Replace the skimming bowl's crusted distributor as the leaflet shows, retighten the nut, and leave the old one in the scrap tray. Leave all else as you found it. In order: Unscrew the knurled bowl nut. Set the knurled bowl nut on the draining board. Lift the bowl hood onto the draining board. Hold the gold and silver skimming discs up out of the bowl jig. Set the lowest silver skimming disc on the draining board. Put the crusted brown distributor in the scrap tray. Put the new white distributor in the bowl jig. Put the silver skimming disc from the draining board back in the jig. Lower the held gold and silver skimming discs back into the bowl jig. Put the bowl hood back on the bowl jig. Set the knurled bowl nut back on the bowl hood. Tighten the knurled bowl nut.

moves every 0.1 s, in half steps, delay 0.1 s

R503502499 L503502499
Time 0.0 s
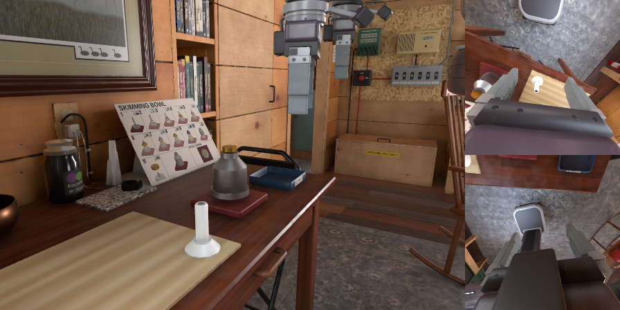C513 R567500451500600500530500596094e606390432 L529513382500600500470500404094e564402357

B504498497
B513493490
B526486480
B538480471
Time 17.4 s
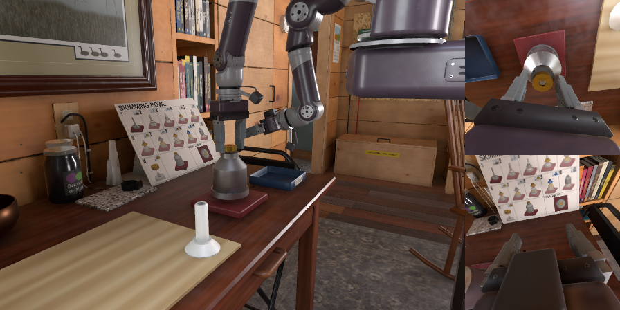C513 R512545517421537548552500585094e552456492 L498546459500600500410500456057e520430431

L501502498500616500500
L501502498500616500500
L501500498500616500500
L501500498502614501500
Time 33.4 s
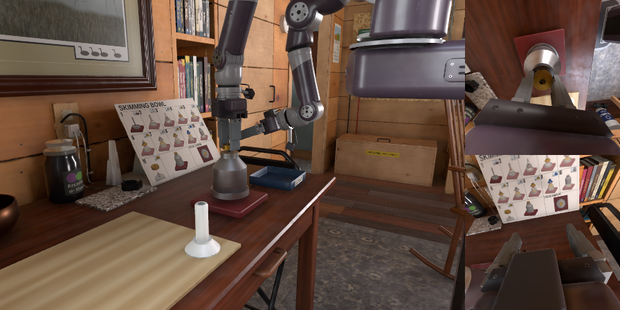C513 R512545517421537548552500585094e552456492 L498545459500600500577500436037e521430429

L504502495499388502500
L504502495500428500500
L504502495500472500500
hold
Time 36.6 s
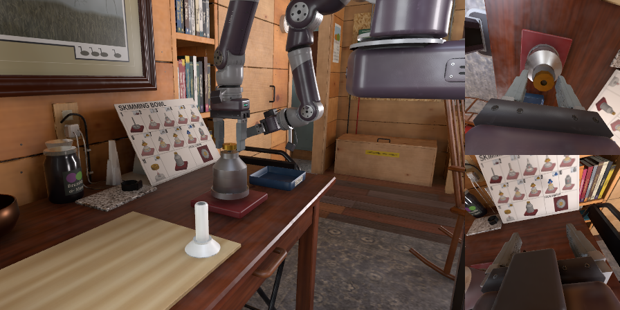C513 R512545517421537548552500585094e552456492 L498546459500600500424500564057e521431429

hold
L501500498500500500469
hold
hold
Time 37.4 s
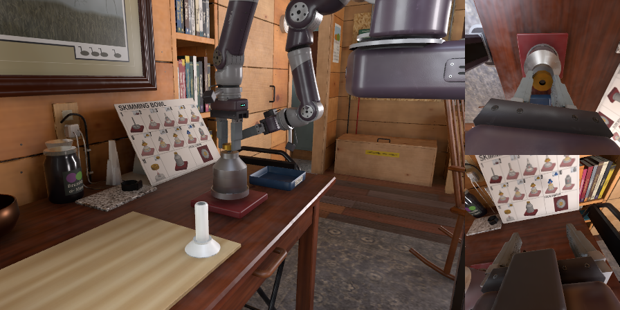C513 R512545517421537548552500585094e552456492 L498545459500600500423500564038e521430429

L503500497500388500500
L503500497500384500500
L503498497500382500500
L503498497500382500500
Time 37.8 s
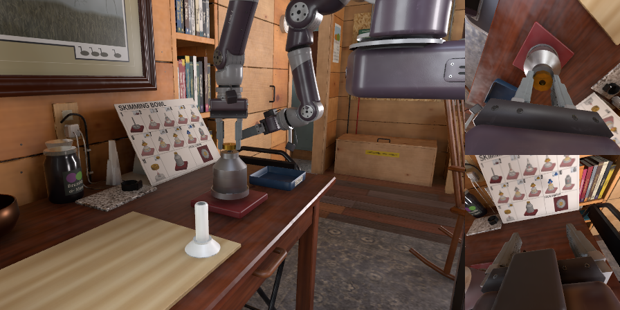C513 R512545517421537548552500585094e552456492 L498545459500600500400500491037e521430429

L503498497500382500500
L503498497500382500500
L501498496500384500500
L501496496500384500500
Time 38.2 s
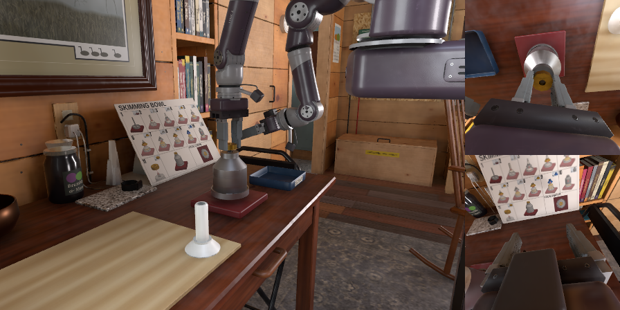C513 R512545517421537548552500585094e552456492 L498545459500600500441500420037e521430429

L501496496500382500500
L501496496500382500500
L501496496500384500500
L502494494500384500500
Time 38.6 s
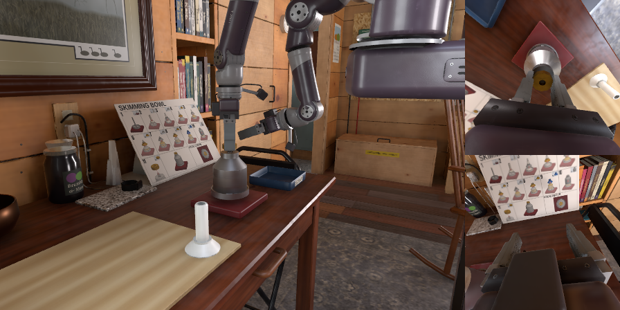C513 R512545517421537548552500585094e552456492 L498545459500600500520500402037e521430429

L502494494500384500500
L502494494500384500500
L502494494500384500500
L502496494500390500500
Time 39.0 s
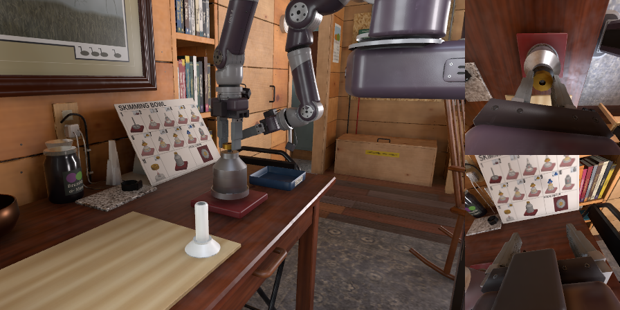C513 R512545517421537548552500585094e552456492 L498544459500600500586500449037e521430429

L502496494500430500500
L502494494
L502496494500496500500
hold
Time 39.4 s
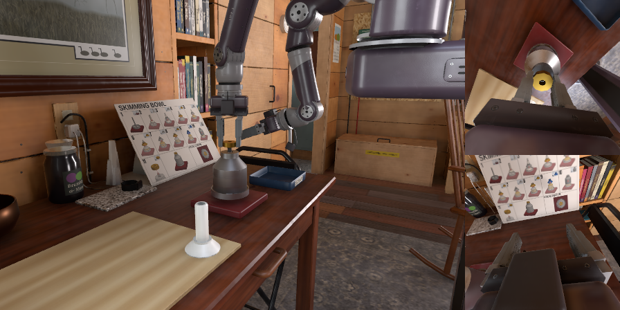C513 R512545517421537548552500585094e552456492 L498543459500600501599500488037e522429429

hold
hold
L501490496498500499500
L501476496
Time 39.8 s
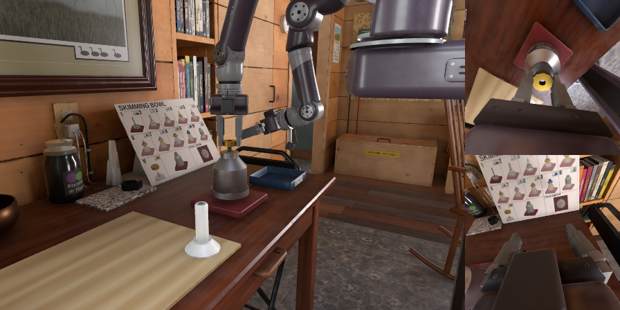C513 R512545517421537548552500585094e552456492 L498543459500600500599500489037e522428428

L497460492
L491456479
L478478462
L466510444500498500500
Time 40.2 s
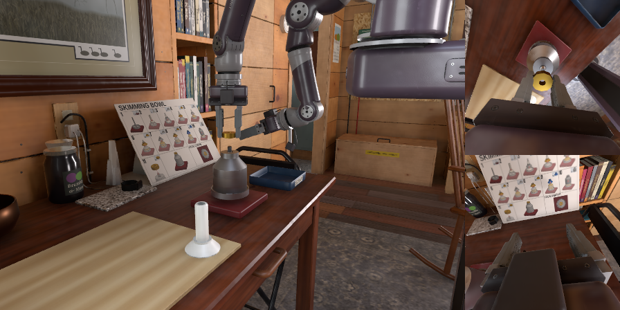C513 R512545517421537548552500585094e552456492 L497535456500600500599500489037e522422424

L456536430
L453548422500498500500
L452554418499498502500
L450554417499498502500
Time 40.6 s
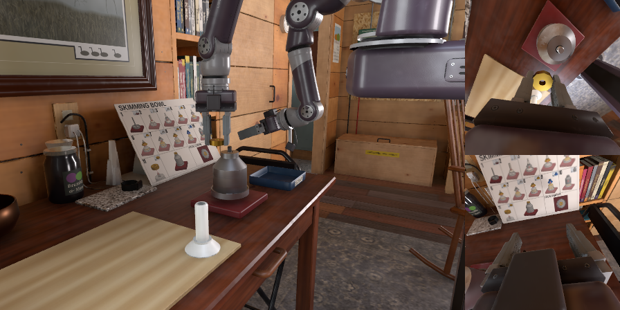C513 R512545517421537548552500585094e552456492 L488543442501600500599499490037e513427417

L451554415499498502500
L449554414499498502500
L449552416499498502500
L450552419499498502500
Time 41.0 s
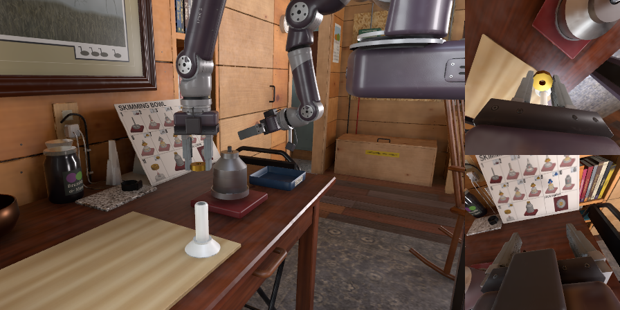C513 R512545517421537548552500585094e552456492 L477554424501600500600499491037e502436408

L449552421499498502500
L451552421499498502500
L450552419499498502500e456544447
L450552419499498502500
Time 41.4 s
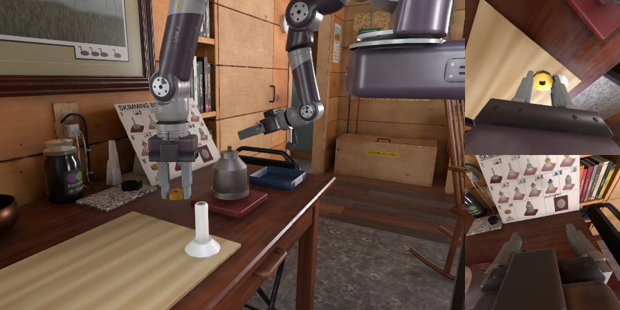C513 R512545517421537548552500585094e552456492 L467564408501600500600499493037e493446397

L453556422499498502500
L459560433
L474556456
L489552479
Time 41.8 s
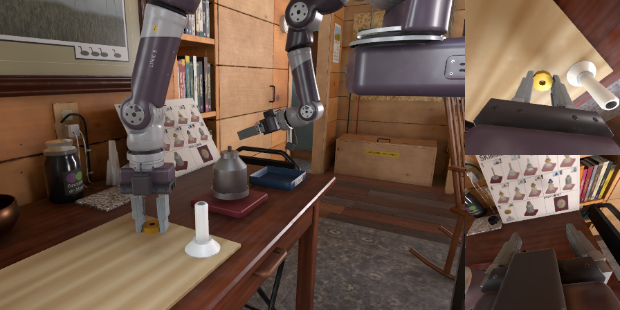C513 R512545517421537548552500585094e552456492 L458576393501600501600499494037e488459387

L496538494
L500526500
L502512501
hold
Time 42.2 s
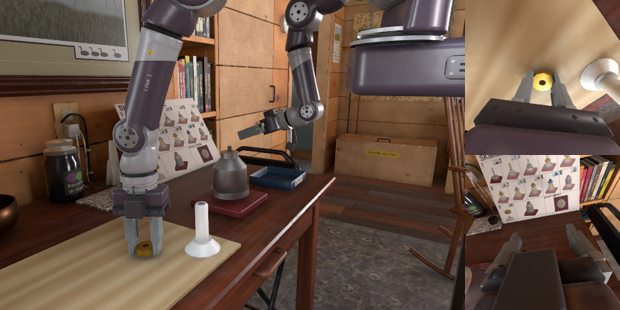C513 R512545517421537548552500585094e552456492 L457583391500600500600500494037e488464387

hold
L502502501500498500523
hold
hold
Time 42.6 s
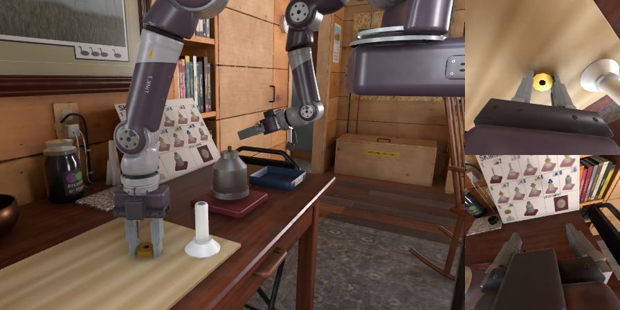C513 R512545517421537548552500585094e552456492 L457583391500600500600500495054e488464387

hold
L501494498
L503482499
L506462507
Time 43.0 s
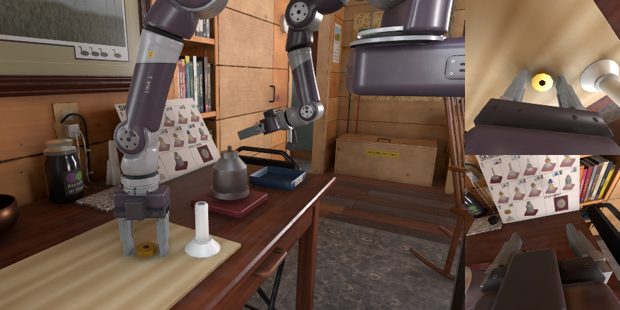C513 R512545517421537548552500585094e552456492 L457582391500600500600500495060e488463387

L516442521500500500504
L527434542500500500503
L543442566
L555450581
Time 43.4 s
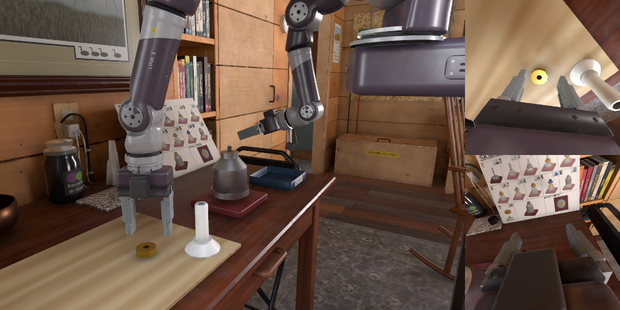C513 R512545517421537549552500585094e552456492 L460570397499600500600501495064e491449393

L557454586
L556456588
L559458587501502498503
L559458587501502498505
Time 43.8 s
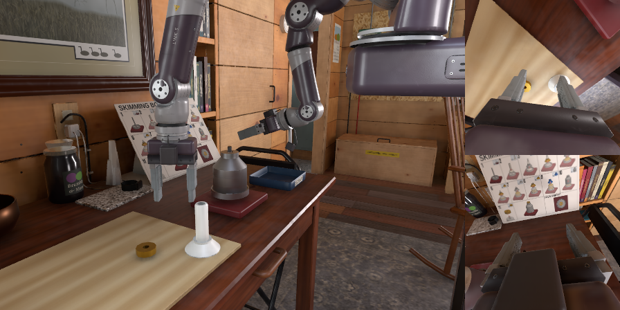C513 R512545517421537549552500585094e552456492 L471561415499600500600501495065e498439406

L558456589
L557456586
L555454585
L554454587501500498503
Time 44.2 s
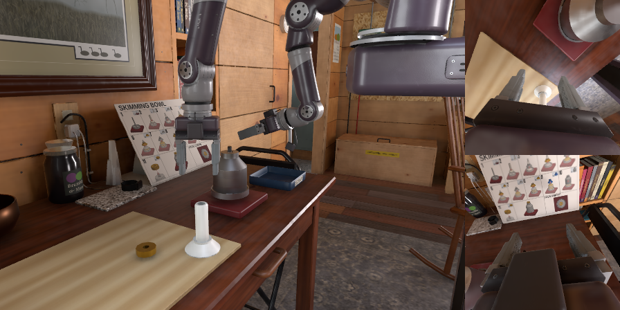C513 R512545517421537549552500585094e552456492 L483551433499600500600501494068e509431417

L556454588
L556462583
L552474576
L541500561
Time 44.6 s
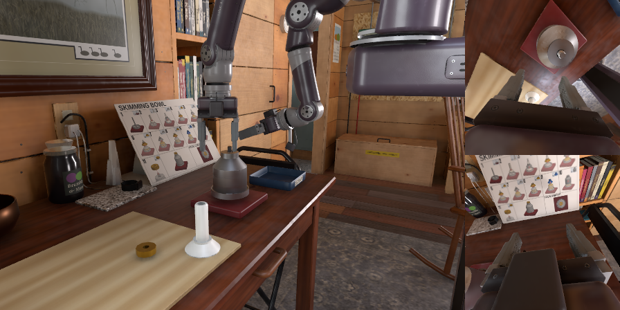C513 R512545517421537549552500585094e552456492 L493542451500600499600500494071e519426426

L527534540
L515550523502500501504
L505544508502500501500
L501530503
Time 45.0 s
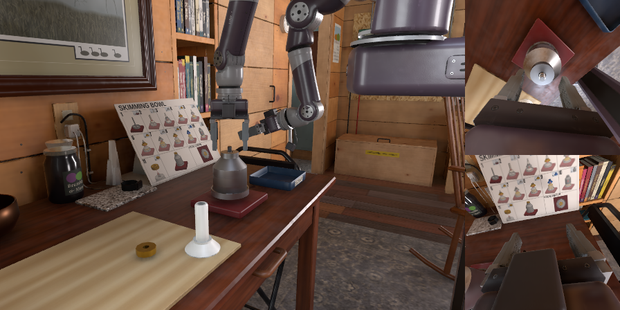C513 R512545517421537548552500585094e552456492 L498548459500600499600500494071e520433431

L501516498
L501508498
L501502498500500500497
hold
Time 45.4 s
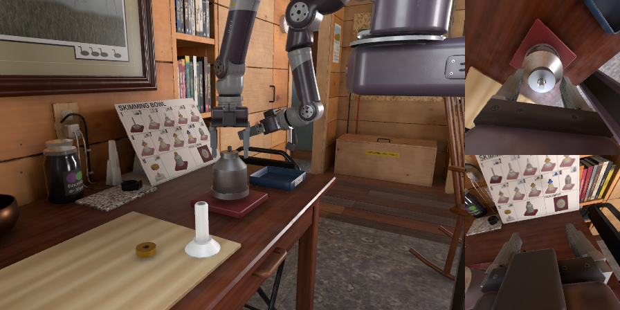C513 R512545517421537548552500585094e552456492 L498551459500600500600500494075e520435431

hold
hold
hold
L501502498
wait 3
L500500500
L499498502500500500466
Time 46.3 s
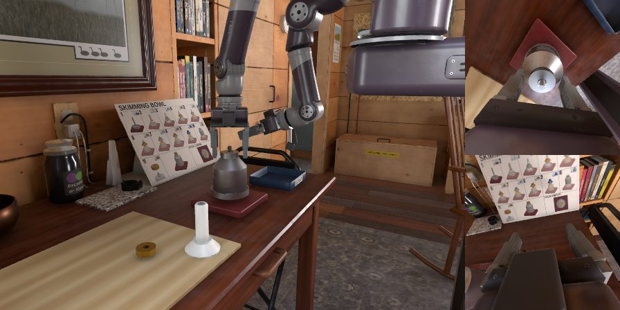C513 R512545517421537548552500585094e552456492 L498551459500600500600500494072e520435431

hold
hold
L501500498
L501498498
L501488498
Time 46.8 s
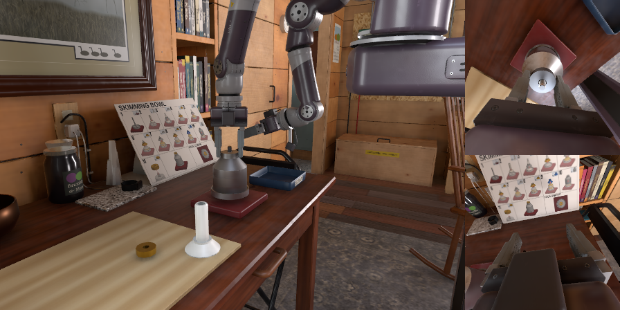C513 R512545517421537548552500585094e552456492 L498551459500600500600500494049e520434431

L501472498
L501446498
L501424496
L501412498
